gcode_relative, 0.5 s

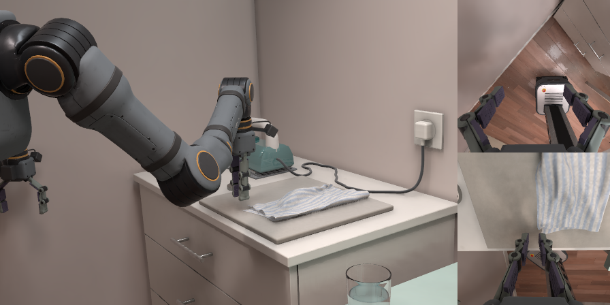R 517 -376 907, 4 3 -100, -76 -65 -5, 20. L 532 216 833, 0 0 -100, 0 -100 0, 106. Camera -759 -712 1312, 94 26 -23, 25 -96 -7

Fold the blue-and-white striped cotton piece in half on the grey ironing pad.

T1 G91 G1 X3.3 Y-20.6 Z-13.5 A-3.2 B0.8 C2.4 S19.6
